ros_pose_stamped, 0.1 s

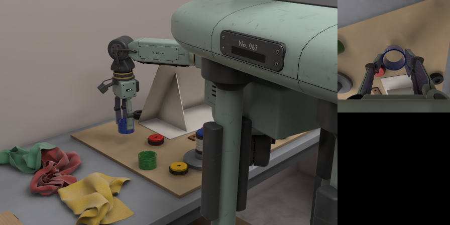R 815 13 86, 1 -1 -100, 100 -4 1, 54. Base. Camera -424 534 613, 82 -45 -35, -49 -87 -2
pose: {position: {x: 0.8153, y: 0.0128, z: 0.0858}, orientation: {x: 0.721, y: 0.693, z: 0.002, w: 0.007}}
gripper: {position: 0.0540}
base: {forward: 0.0000, left: 0.0000, turn_left: 0.000}

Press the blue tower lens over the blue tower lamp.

pose: {position: {x: 0.7700, y: -0.0048, z: 0.1096}, orientation: {x: 0.720, y: 0.693, z: 0.000, w: 0.002}}
gripper: {position: 0.0443}
base: {forward: 0.0000, left: 0.0001, turn_left: 0.000}
